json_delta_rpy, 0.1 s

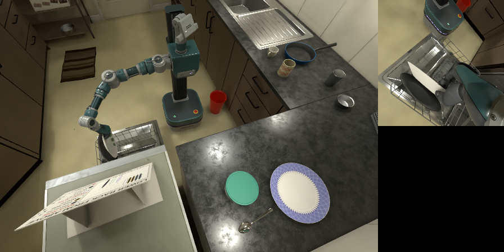R 362 -672 583, 8 -43 -90, -17 88 -44, 0, tips 16 37 123, 21 48 124, 5 48 123, -12 47 122, -26 48 108. Base. Camera 1053 -223 1729, -46 13 -88, 26 97 1

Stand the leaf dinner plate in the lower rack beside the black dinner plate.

{"arm": {"position": {"x": -0.2, "y": 0.5, "z": -11.0}}}
